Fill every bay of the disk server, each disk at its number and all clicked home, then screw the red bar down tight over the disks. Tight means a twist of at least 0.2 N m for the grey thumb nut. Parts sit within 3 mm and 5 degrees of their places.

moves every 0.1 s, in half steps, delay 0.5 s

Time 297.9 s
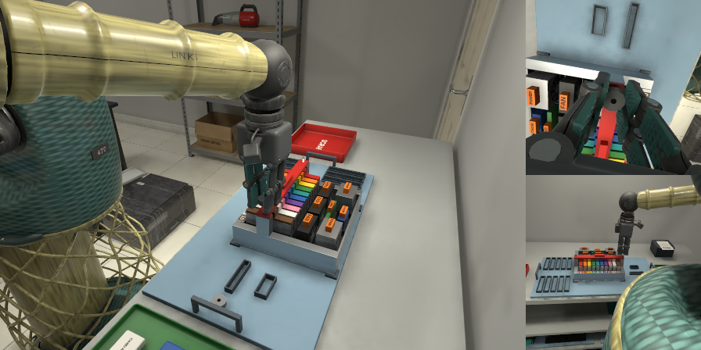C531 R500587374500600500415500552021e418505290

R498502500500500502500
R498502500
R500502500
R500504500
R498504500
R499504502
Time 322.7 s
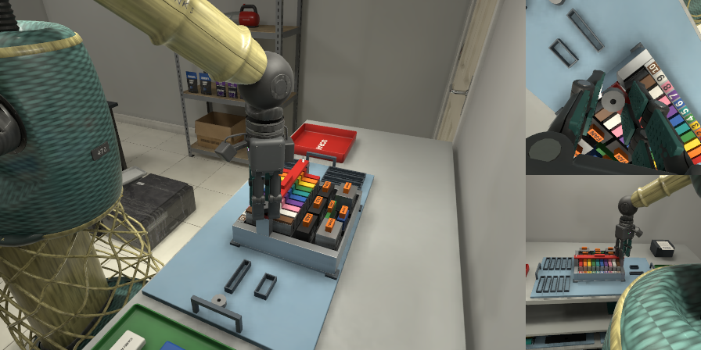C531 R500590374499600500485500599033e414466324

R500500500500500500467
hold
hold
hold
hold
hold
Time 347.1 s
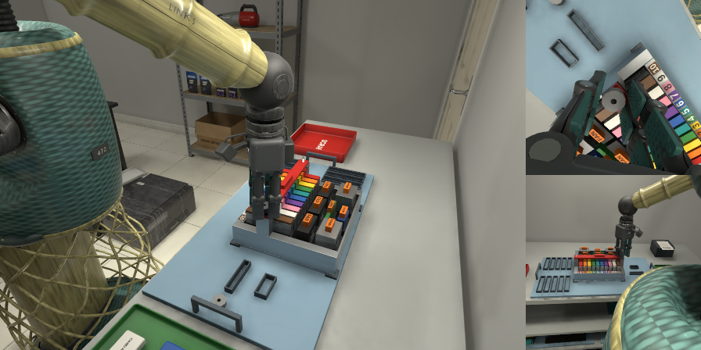C531 R500590374499600499486500599022e415473315

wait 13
R500500500500508500500
R500500500500536500500
R500500502500564500500
R500500502498578500500
R500500502499578502500
R500500502500578502500
R500500502498578500500
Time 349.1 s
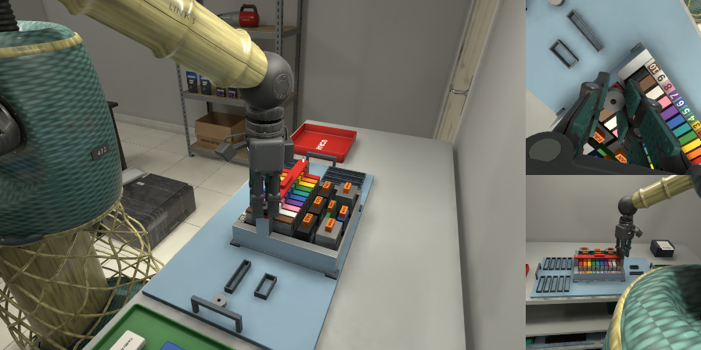C531 R500590374499600499488501599020e415472316

R500500502498578500500
R500500502498576500500
R500500502498574500500
R500498502498572500500
R500498502499572502500
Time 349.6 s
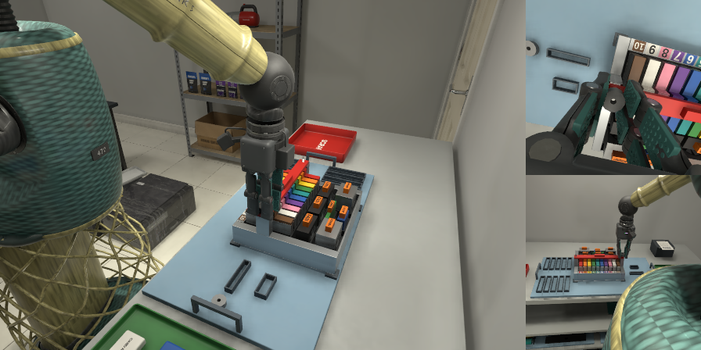C531 R500590374498600501554500584020e414463330

R500498502499570502500
R500498502499568502500
R499498502499568502500
R499498502499568502500
R499498502499568502500
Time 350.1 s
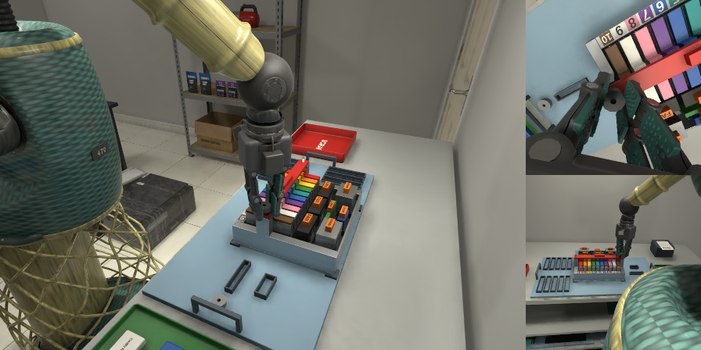C531 R500590374499600502598501520020e414453352

R499498502499566502500
R499498502499564502500
R500498500499566502500
R500498500499564502500
R500498502498562500500
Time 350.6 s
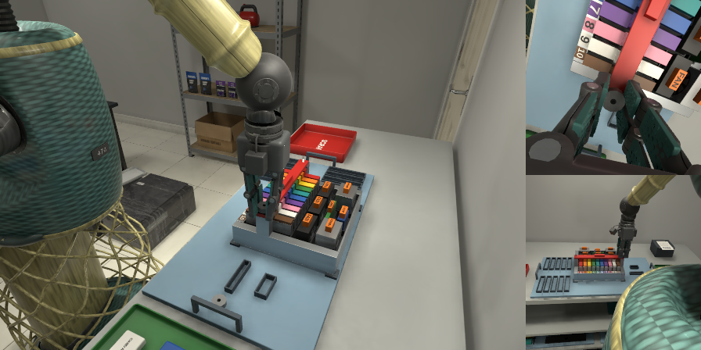C531 R500591374500600503589501455020e414449371

R500498502498560500500
R500498502498558500500
R500498500498538500500
hold
hold
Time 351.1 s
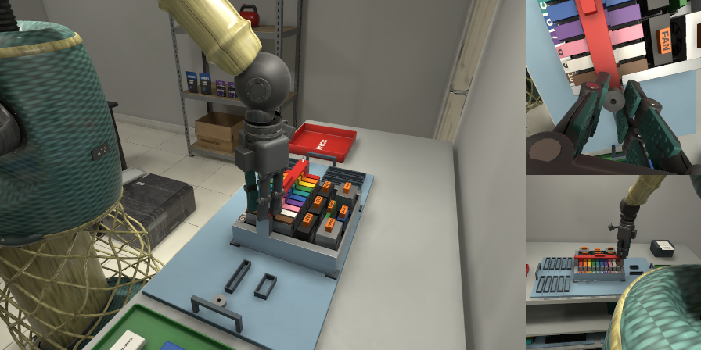C531 R500591374501600502552501415020e415448386

R500500500500500500514
R500500500500500500512
hold
hold
hold
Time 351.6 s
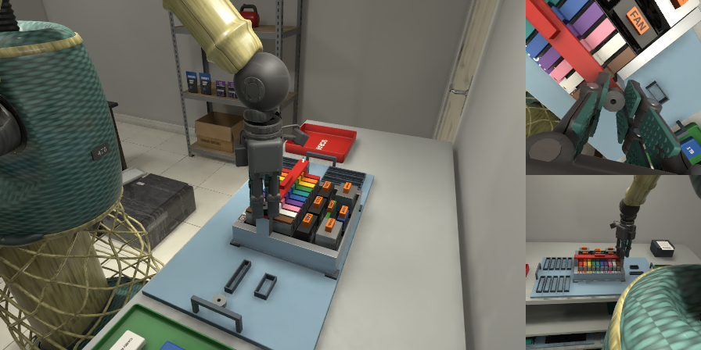C531 R500591374501600501514501401020e416449398

hold
hold
hold
hold
hold
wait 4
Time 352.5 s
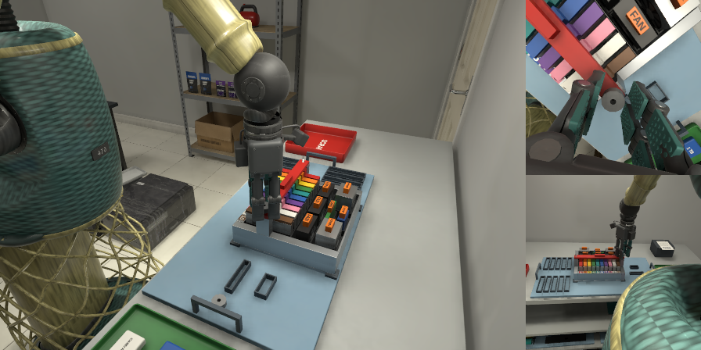C531 R500591374501600501514501401033e416449398

hold
hold
R500498500498500500500
R500498500499500502500
hold
hold
R498502500498500500500
hold
hold
R500500500
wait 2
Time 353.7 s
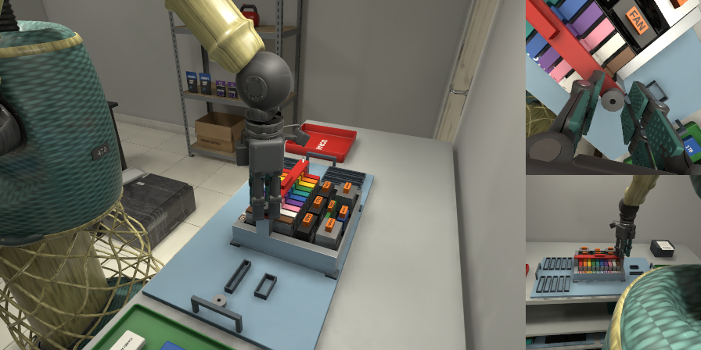C531 R500590374500600501514501401033e417450399

hold
hold
hold
hold
hold
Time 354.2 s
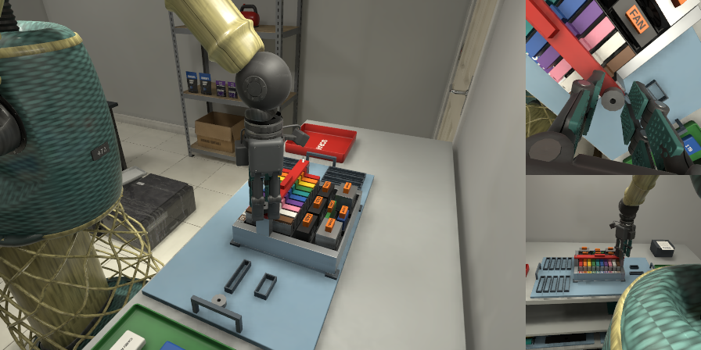C531 R500590374500600500514500401033e417450399

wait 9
Re499498486
Re497494462
Re494492444
Re495494437
Re495496437
Re495498437
Re495500437
Re495502448
hold
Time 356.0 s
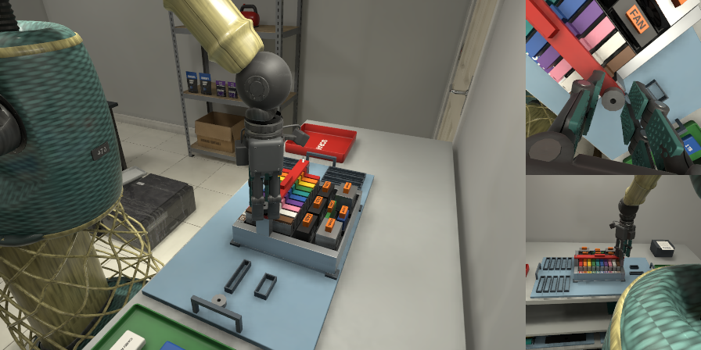C531 R500590374500600500514500401033e416449392

hold
hold
hold
hold
R500500500500494500500
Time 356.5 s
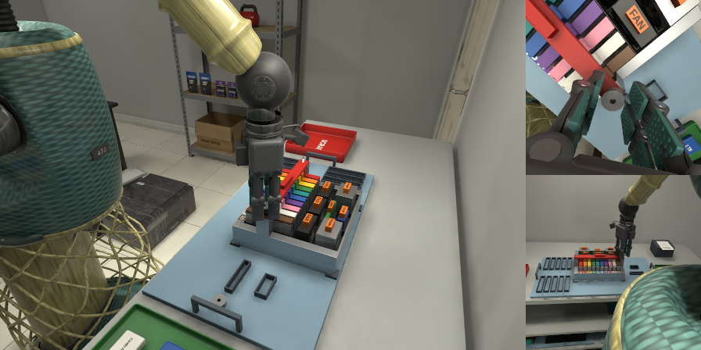C531 R500590374500600500514500401033e414448376

R500500500500472500500
R500500500500450500500
R500500500500440500500
R500500500500440500500
R499500502500440500500
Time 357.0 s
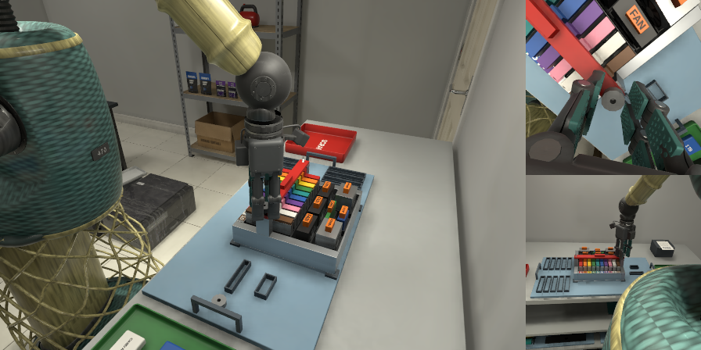C531 R500590374500600500515500401033e414448375

R499500502500440500500
R500500500500440500500
R500500500500440500500
R500500502502440500500
R500500502502440500500
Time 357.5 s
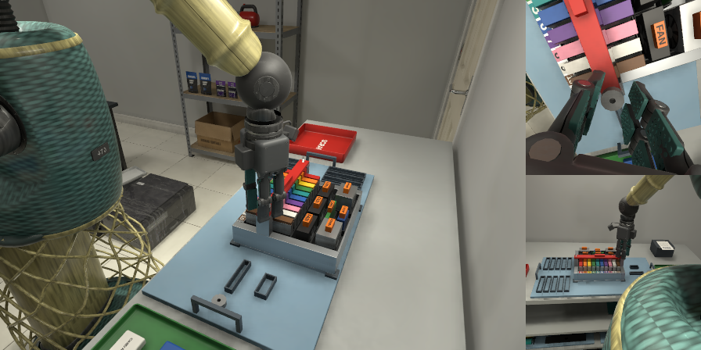C531 R500590374500600500554500416033e414449366

R500498500500440500500
R500500500500440500500
R500500502500440500500
R500500500500440500500
R500500500500442500500
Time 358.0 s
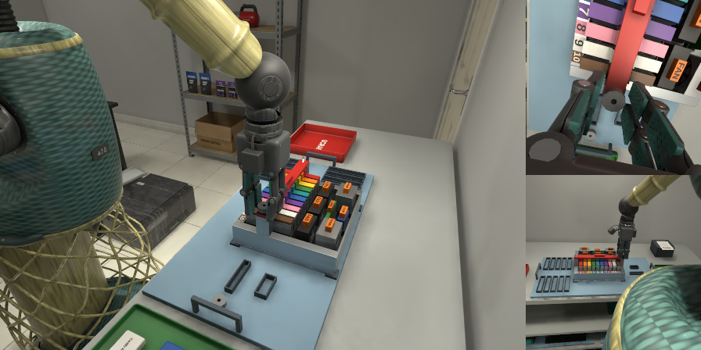C531 R500591374500600500594500466033e413453350

R500500500500442500500
R500500500500440500500
R500500502500440500500
R500500500500440500500
R500500500500440500500
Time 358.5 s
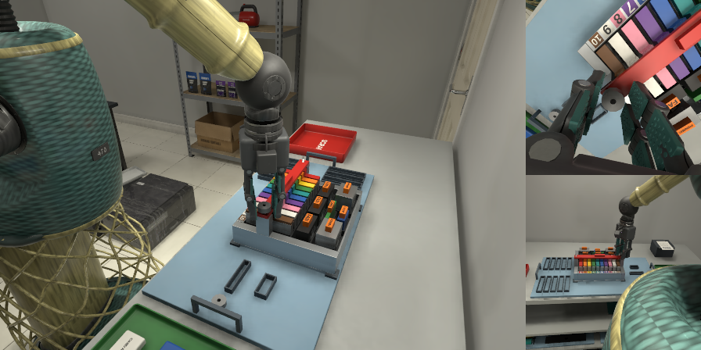C531 R500590374500600500597500523033e413458337

R500500502500440500500
R499500502500440502500
R500500502500440500500
R500500500500440500500
R498500500500440500500
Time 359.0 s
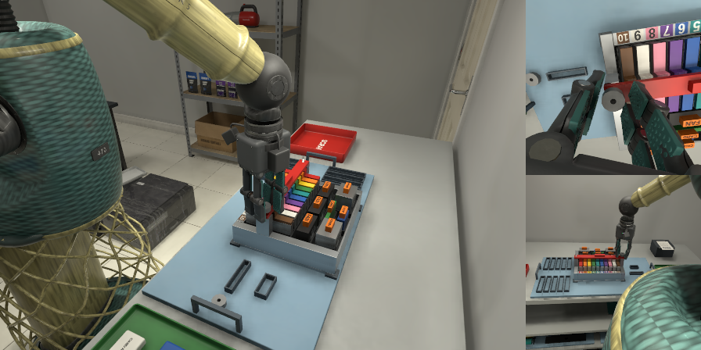C531 R500591374500600500573500568033e413463328

R500500500500440500500
R500500500500448500500
R498500500500468500500
hold
hold
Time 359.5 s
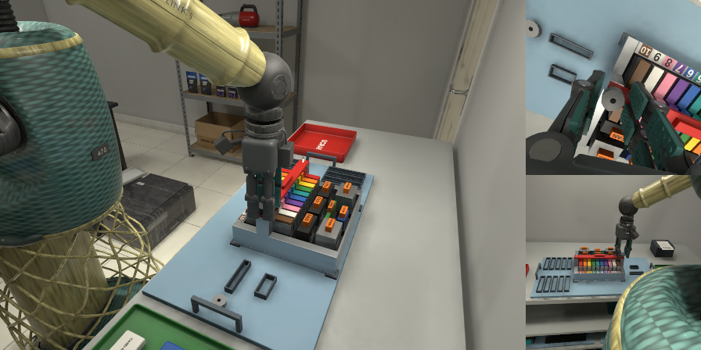C531 R500590374500600500523500597033e414470319

R500500502
hold
hold
hold
R500500502500500500467
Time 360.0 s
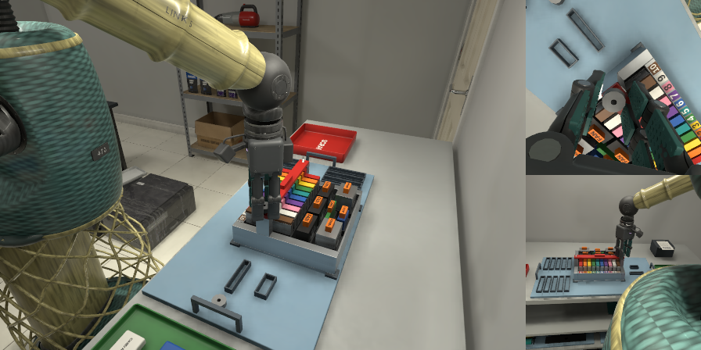C531 R500590374500600500486500599033e414474313

hold
hold
hold
hold
hold
hold
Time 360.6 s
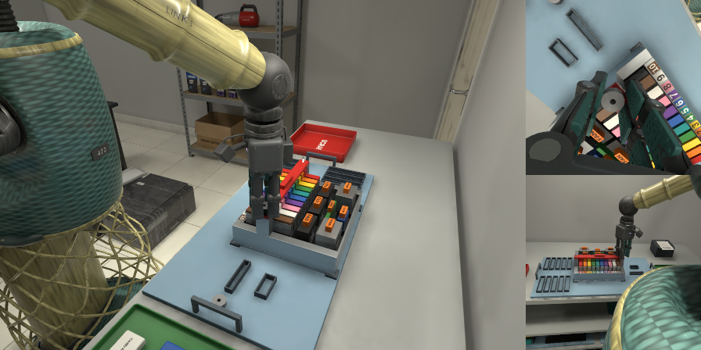C531 R500590374500600500486500599021e414474313

hold
R500500500
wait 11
R500500500500506500500
R500500502500532500500
R500500502500558500500
R500500502498566500500
R500500502498568500500
R500500500500568500500
